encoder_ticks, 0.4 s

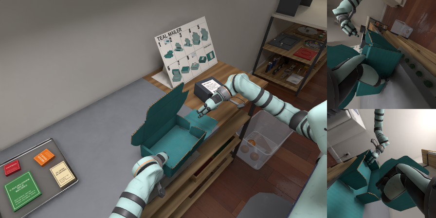R joints 30 49 -6 103 122 -79 -46, 504 -205 960, 38 38 -84, 0 91 41, 0, tips 18 37 67, 15 39 104, 5 36 63. L joints 56 47 -57 109 68 -55 -4, 503 46 871, 43 -1 -90, -12 99 -7, 4, tips 12 -31 104, 18 -47 104, 4 -49 105. Torso joints 234. Base. Camera 170 332 1575, 52 -51 -68, -70 -72 0
2387,2601,1979,3223,3438,1153,1520,0,18,37,67,15,39,104,5,36,63,2688,2578,1402,3288,2820,1425,1998,4,12,-31,104,18,-47,104,4,-49,105,234,0,0,2048

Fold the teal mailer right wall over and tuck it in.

2255,2687,2071,3274,3537,1150,1556,0,18,38,68,15,40,105,5,36,62,2718,2584,1385,3231,2938,1473,1834,0,15,-51,96,17,-36,100,4,-43,102,234,0,0,2048
